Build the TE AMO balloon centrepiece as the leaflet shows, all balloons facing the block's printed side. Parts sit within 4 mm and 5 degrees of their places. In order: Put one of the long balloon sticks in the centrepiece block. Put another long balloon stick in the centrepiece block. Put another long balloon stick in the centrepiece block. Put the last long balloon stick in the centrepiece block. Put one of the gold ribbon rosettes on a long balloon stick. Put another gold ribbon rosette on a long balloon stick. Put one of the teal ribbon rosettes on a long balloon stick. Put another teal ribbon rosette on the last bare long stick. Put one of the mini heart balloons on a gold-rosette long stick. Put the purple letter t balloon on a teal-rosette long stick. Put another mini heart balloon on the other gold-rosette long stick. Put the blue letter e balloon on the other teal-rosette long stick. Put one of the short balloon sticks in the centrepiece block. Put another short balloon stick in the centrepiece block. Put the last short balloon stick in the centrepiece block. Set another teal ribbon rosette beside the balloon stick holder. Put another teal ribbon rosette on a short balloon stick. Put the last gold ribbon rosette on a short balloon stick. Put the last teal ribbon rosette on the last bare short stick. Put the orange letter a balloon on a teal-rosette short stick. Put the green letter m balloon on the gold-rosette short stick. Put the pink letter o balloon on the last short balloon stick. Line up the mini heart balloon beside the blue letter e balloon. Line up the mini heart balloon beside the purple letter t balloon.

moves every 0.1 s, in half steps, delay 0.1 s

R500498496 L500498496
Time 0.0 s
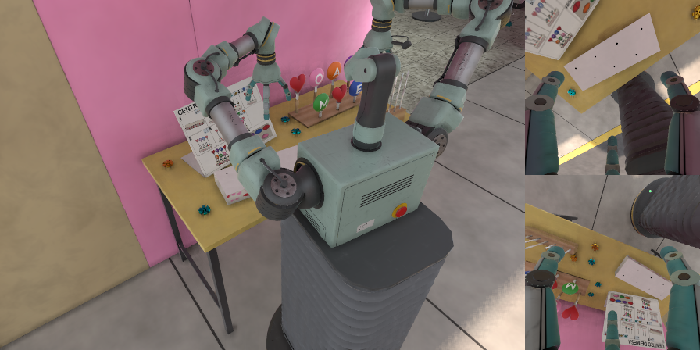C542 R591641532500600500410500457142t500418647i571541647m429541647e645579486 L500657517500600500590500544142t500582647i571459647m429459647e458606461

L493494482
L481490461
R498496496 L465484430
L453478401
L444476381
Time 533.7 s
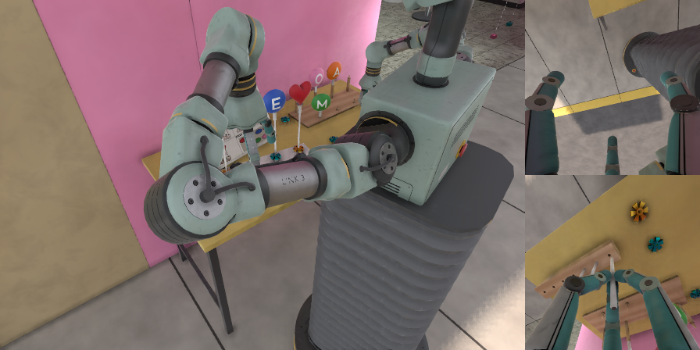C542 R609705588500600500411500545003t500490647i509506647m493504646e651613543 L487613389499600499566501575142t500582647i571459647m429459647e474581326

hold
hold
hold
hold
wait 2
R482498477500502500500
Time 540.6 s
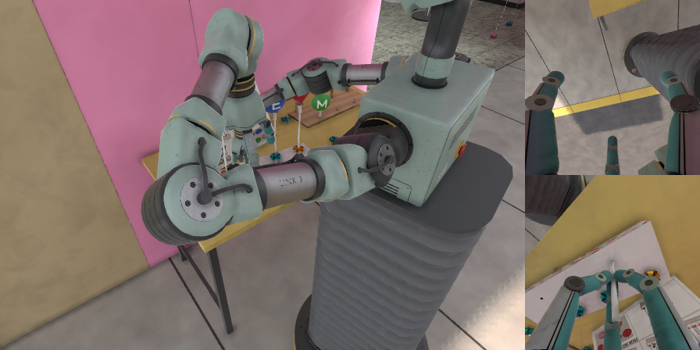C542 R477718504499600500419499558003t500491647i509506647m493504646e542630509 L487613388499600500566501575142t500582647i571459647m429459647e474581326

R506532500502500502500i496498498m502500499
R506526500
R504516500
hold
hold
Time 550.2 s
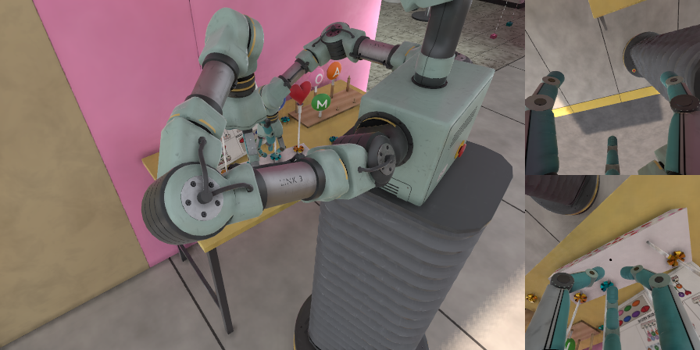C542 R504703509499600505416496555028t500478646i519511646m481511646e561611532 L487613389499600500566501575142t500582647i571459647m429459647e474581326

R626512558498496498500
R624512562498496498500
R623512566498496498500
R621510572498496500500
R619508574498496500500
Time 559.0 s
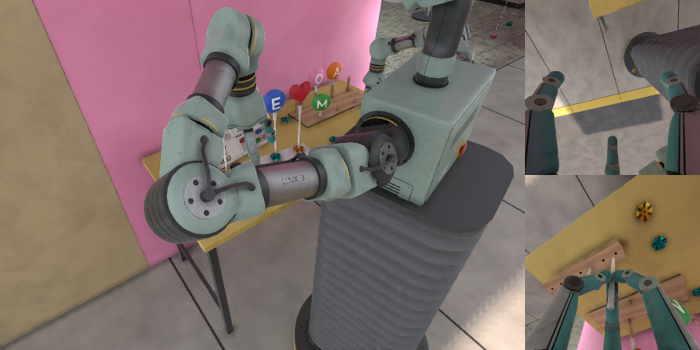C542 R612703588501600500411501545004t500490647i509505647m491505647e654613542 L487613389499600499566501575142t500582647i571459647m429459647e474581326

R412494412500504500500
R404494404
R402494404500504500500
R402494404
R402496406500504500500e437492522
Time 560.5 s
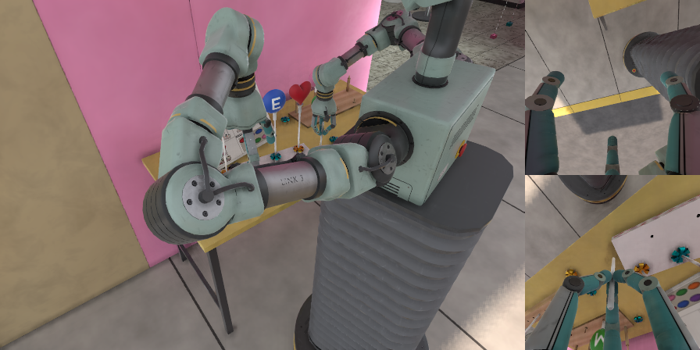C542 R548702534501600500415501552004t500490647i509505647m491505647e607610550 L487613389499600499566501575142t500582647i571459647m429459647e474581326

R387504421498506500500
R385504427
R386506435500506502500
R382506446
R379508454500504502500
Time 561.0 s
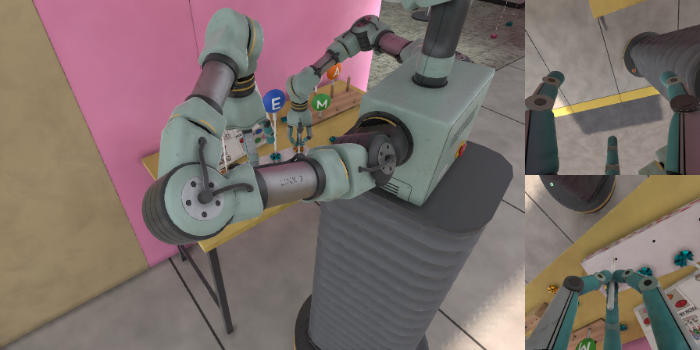C542 R526703521502600500417502555004t500490647i509505647m491505647e586611545 L487613388499600499566501575142t500582647i571459647m429459647e474581326

R381512464500504500500
R390518475500504500500
R419528485500504502500
R453538493
R482530497
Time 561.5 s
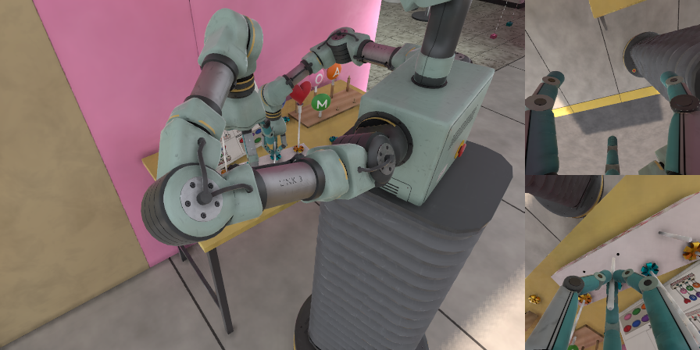C542 R503709515502600500418502558004t500490647i509505647m491505647e563618533 L486613388499600500566501575142t500582647i571459647m429459647e474581326

hold
hold
hold
hold
hold
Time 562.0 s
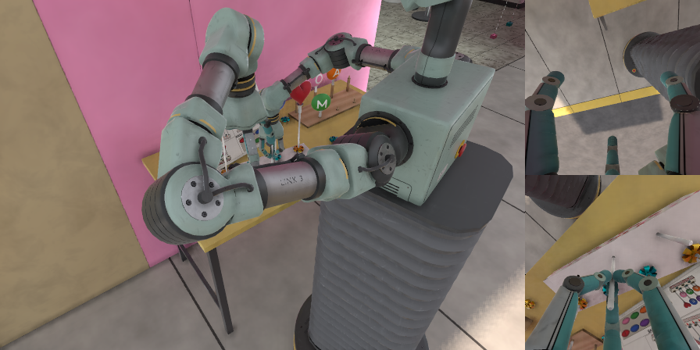C542 R502711515501600500419501558004t500490647i509505647m491505647e563620532 L487613388499600500566501575142t500582647i571459647m429459647e474581326

hold
R504498502
R506498504
hold
hold
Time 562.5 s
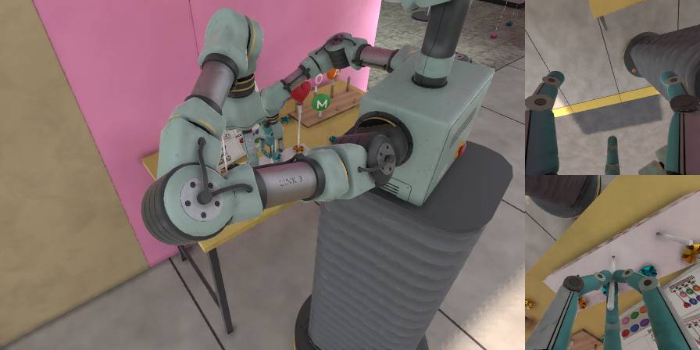C542 R503711515501600500419501558004t500490647i509505647m491505647e563620532 L487613388499600500566501575142t500582647i571459647m429459647e474581326

R504498500
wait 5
R502508498
R502516498
R502524498
R504522500
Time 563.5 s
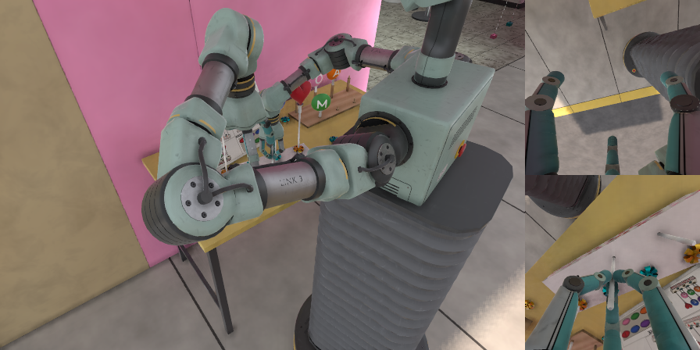C542 R503712515501600500419501558004t500490647i509505647m491505647e563621532 L487613388499600500566501575142t500582647i571459647m429459647e474581326

R504514500
hold
hold
hold
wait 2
R502498500
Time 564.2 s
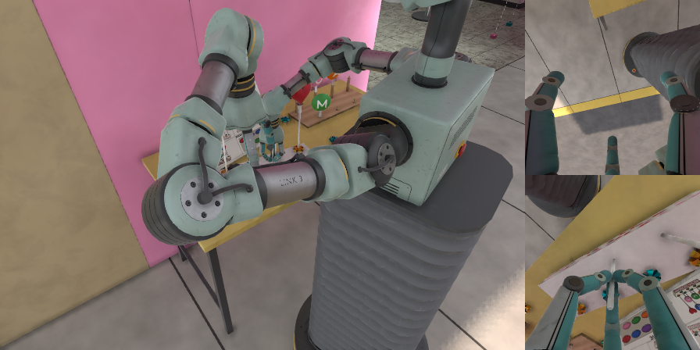C542 R503716515501600500419501558004t500490647i509505647m491505647e563623532 L487613388499600500566501575142t500582647i571459647m429459647e474581326

hold
hold
R502512498500500498500
R502526498
R502536498500500496500e485526481
R502538498
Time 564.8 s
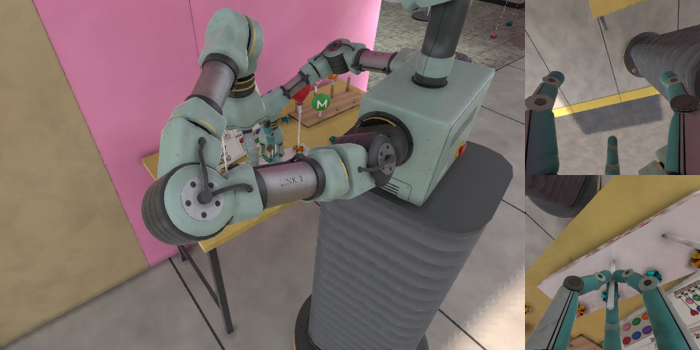C542 R503717515502600500419502558004t500490647i509505647m491505647e562625531 L487613388499600500566501575142t500582647i571459647m429459647e474581326

R502532500502500498500
R502526500
hold
R502506500
hold
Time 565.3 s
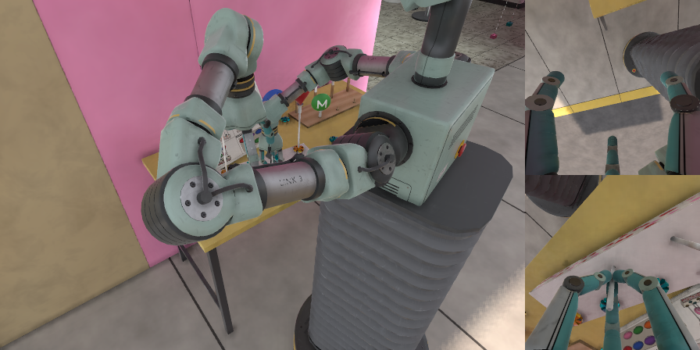C542 R502724515503600500419503558004t500490647i508504646m491505647e560629528 L487613388499600500566501575142t500582647i571459647m429459647e474581326

hold
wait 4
Rt500501500i499500500m502500500
Rt500501500i499500500m501500500
Rt500498500i501501500m499501500
Rt500497500i503501500m497501500
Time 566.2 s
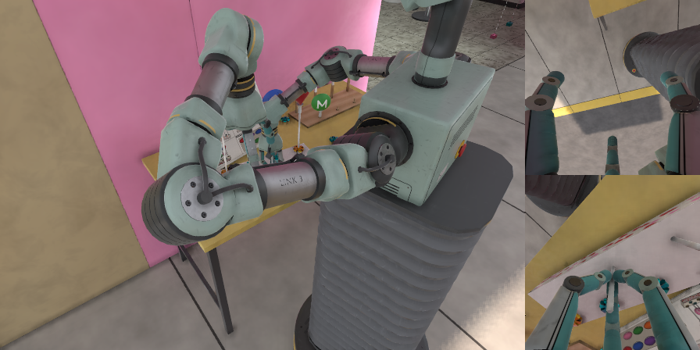C542 R502724515503600500419503558005t500489647i509505647m490505647e560629528 L487613388499600500566501575142t500582647i571459647m429459647e474581326

Rt500495500i504502500m496502500
Rt500492500i507504500m493504500
Rt500491500i508505500m492505500
hold
Rt500497500i504503500
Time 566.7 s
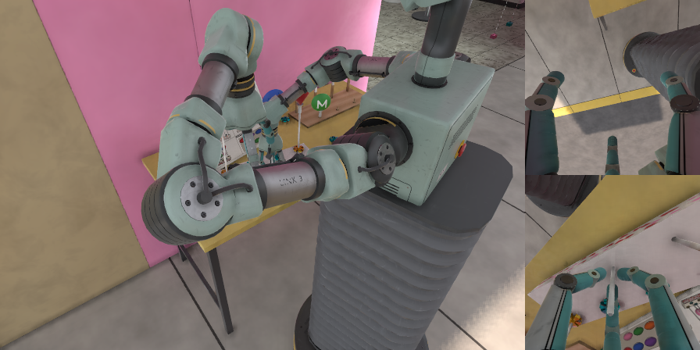C542 R502724515503600500419503558022t500480647i516509646m483509647e560629528 L487613388499600500566501575142t500582647i571459647m429459647e474581326

hold
R502484500
R502458500
R502426500
R500402500
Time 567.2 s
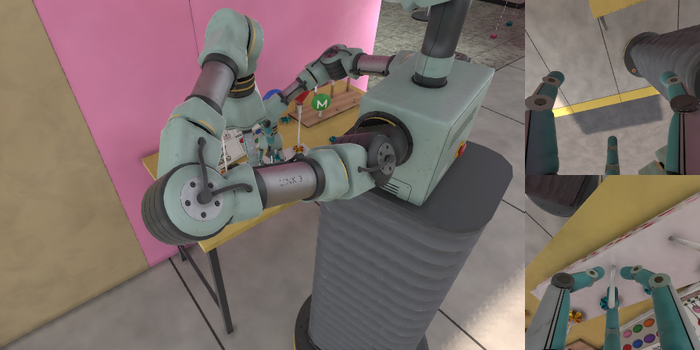C542 R502721515503600500419503558028t500478647i519511646m481511647e560628528 L486613388499600500566501575142t500582647i571459647m429459647e474581326

R520392497
R551398491500498500500
R590416496498496500500
R615434511498494500500
R628452530498494500500
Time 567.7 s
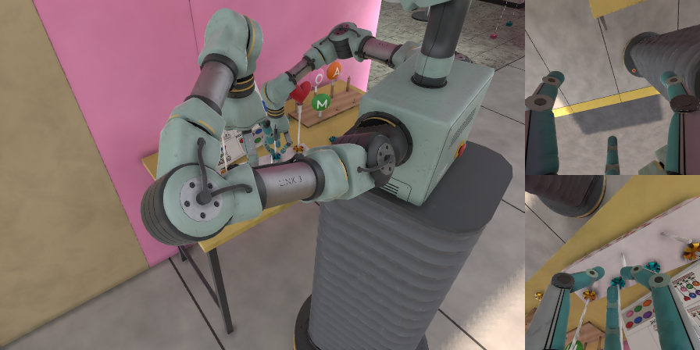C542 R510702514503600500418502557028t500478647i519511646m481511647e566613535 L486613388499600500566501575142t500582647i571459647m429459647e474581326

R631468548500494500500
R630482562500494500500
R627490570
R625496576498496500500
R621500580500496500500
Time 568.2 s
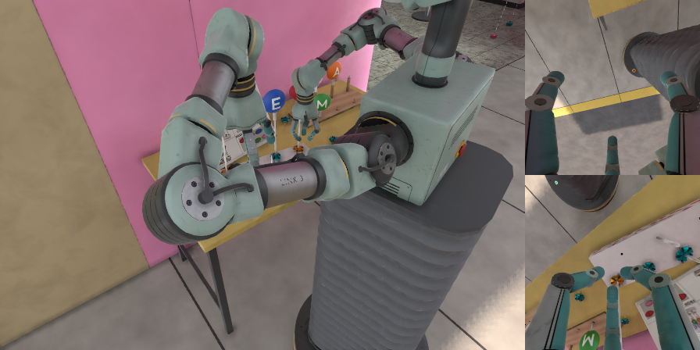C542 R538697526502600500415501553028t500478647i519511646m481511647e597606548 L487613389499600500566501575142t500582647i571459647m429459647e474581326

R620502582500496500500
R620506584500496500500
R618506587500496500500
R616504589e624506494
R616502591500496500500e615504486
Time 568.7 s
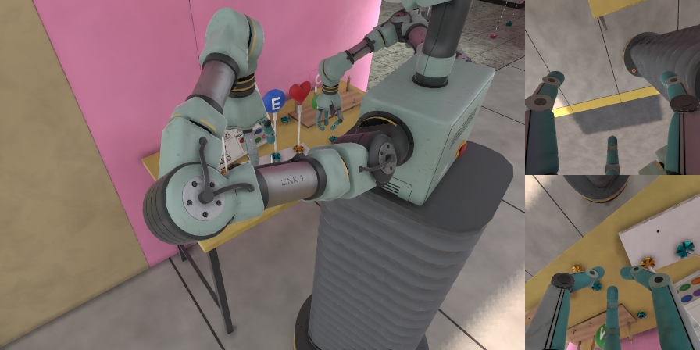C542 R562698543501600500414501551028t500478647i519511646m481511647e625608550 L487613389499600500566501575142t500582647i571459647m429459647e474581326

R616502591e609506485
R616504591500496500500e603506479
R614504589
R612504591500496500500
R610506593
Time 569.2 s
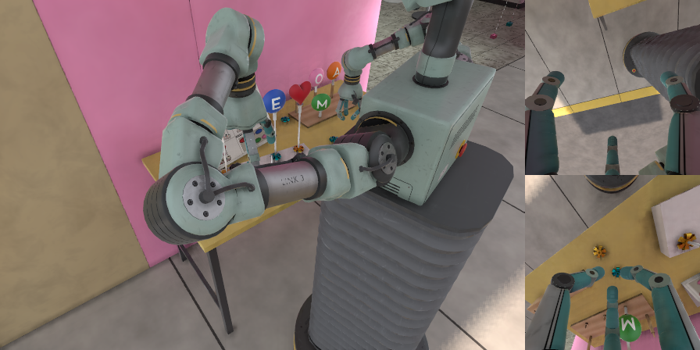C542 R583699560501600499413501549028t500478647i519511646m481511647e643609546 L487613389499600499566501575142t500582647i571459647m429459647e474581326

R610508595502496500500
R608510595
R607508597502496500500
R607508597
R605504597500496502500
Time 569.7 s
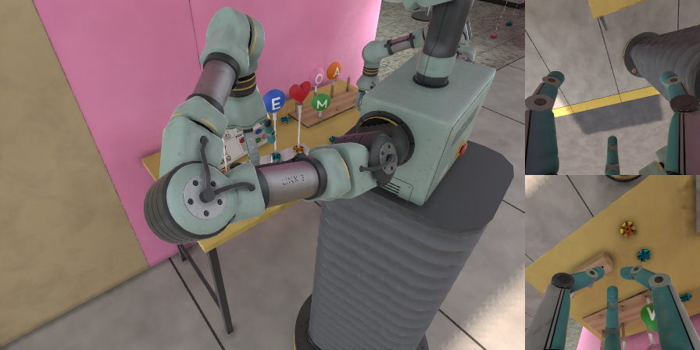C542 R608701582501600499412501547028t500478647i519511646m481511647e656612541 L487613389499600500566501575142t500582647i571459647m429459647e474581326

R605502597
R594502590502496502500
R579500575e477504512
R558500552e479506509
Re484500507
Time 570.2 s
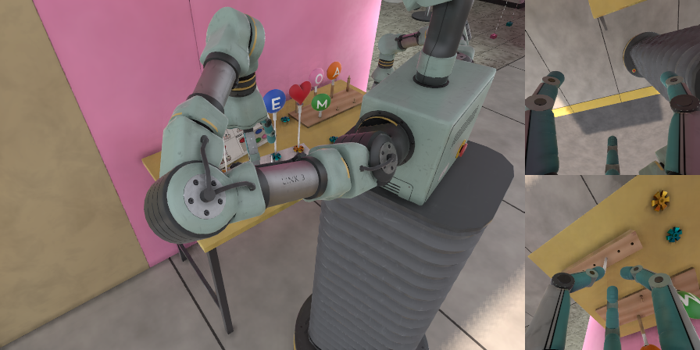C542 R625703598500600499411500545028t500478647i519511646m481511647e655613541 L487613389499600499566501575142t500582647i571459647m429459647e474581326

R513498511
hold
hold
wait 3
R500496496
R500496494
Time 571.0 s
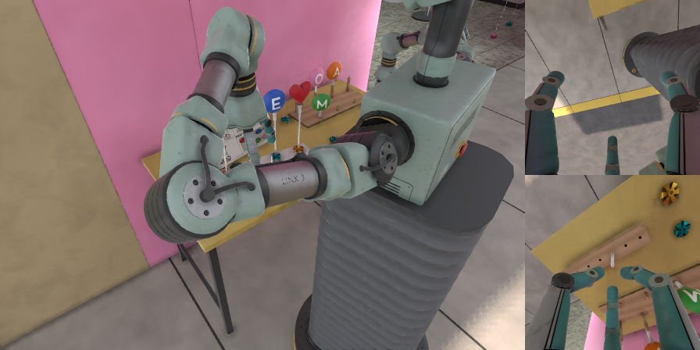C542 R627703601500600500411500545028t500478647i519511646m481511647e653613542 L487613389499600499566501575142t500582647i571459647m429459647e474581326

hold
hold
R500496496
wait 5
R502514498500498500500
R504534498
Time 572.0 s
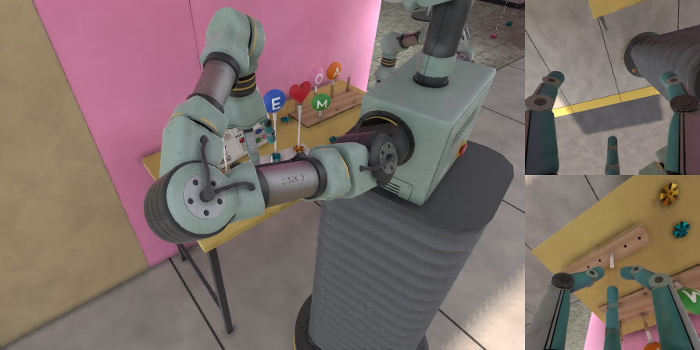C542 R627703600500600500411500545028t500478647i519511646m481511647e654613542 L487613389499600499566501575142t500582647i571459647m429459647e474581326

R504554498
R504568498
R502574500
R502576500
R500570498
